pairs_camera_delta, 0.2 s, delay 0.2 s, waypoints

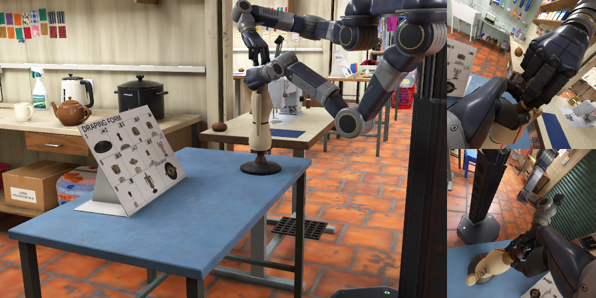R 134 -297 1743, 2 97 25, 43 21 -88, 22, tips 15 29 124, 24 67 125, 6 66 125, -10 40 63, -21 39 57. L 134 -252 1749, 22 19 96, 97 4 -23, 27, tips 14 -24 124, 24 -64 125, 7 -67 125, -10 -43 56, -22 -42 51. Base. Camera 520, -1 -97 -24

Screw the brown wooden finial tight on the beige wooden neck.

R: position x=+0 y=-1 z=+0 rotation rx=+0.4 ry=+21.5 rz=+5.8 grip=-15 thumb thumb_x=+1 thumb_y=+9 thumb_z=-2 index index_x=-1 index_y=-5 index_z=-1 middle middle_x=+0 middle_y=-6 middle_z=-2 ring ring_x=+0 ring_y=+0 ring_z=-2 little little_x=+1 little_y=+0 little_z=-2 | L: position x=+1 y=+0 z=+0 rotation rx=+0.0 ry=+0.3 rz=+0.2 grip=-14 thumb thumb_x=+1 thumb_y=-22 thumb_z=-6 index index_x=-1 index_y=+10 index_z=-3 middle middle_x=-1 middle_y=+13 middle_z=-5 ring ring_x=+1 ring_y=+1 ring_z=+0 little little_x=+0 little_y=+0 little_z=+0 | base forward=+0 left=+0 turn_left=+0.0
